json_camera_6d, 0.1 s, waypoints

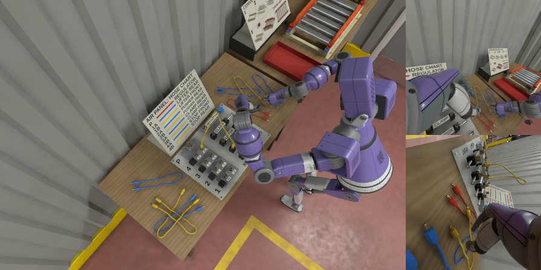R 382 -227 1741, -42 -22 88, -80 55 -24, 14, tips 15 26 124, 15 67 126, 7 44 74, -10 40 66. L 234 -150 1368, 60 -2 80, 52 77 -37, 14, tips 15 -27 124, 15 -67 125, 7 -43 74, -10 -40 66. Base. Camera 2370, -2 -43 -90
{"right": {"position": [0.382, -0.227, 1.741], "rotation": [0.431, 0.806, 0.406, -0.800, 0.550, -0.242], "gripper": 0.014, "thumb": [0.015, 0.026, 0.124], "index": [0.015, 0.067, 0.126], "middle": [0.007, 0.044, 0.074], "ring": [-0.010, 0.040, 0.066]}, "left": {"position": [0.234, -0.150, 1.368], "rotation": [0.610, -0.642, -0.465, 0.523, 0.767, -0.372], "gripper": 0.014, "thumb": [0.015, -0.027, 0.124], "index": [0.015, -0.067, 0.125], "middle": [0.007, -0.043, 0.074], "ring": [-0.010, -0.040, 0.066]}, "base": [0.000, 0.000, 0.000]}

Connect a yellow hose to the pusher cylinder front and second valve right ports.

{"right": {"position": [0.383, -0.223, 1.748], "rotation": [0.427, 0.811, 0.401, -0.808, 0.541, -0.233], "gripper": 0.015, "thumb": [0.015, 0.026, 0.124], "index": [0.015, 0.067, 0.125], "middle": [0.007, 0.044, 0.074], "ring": [-0.010, 0.040, 0.066]}, "left": {"position": [0.233, -0.150, 1.367], "rotation": [0.604, -0.644, -0.468, 0.529, 0.764, -0.369], "gripper": 0.014, "thumb": [0.015, -0.026, 0.124], "index": [0.015, -0.067, 0.125], "middle": [0.006, -0.042, 0.073], "ring": [-0.010, -0.040, 0.066]}, "base": [0.000, 0.000, 0.000]}
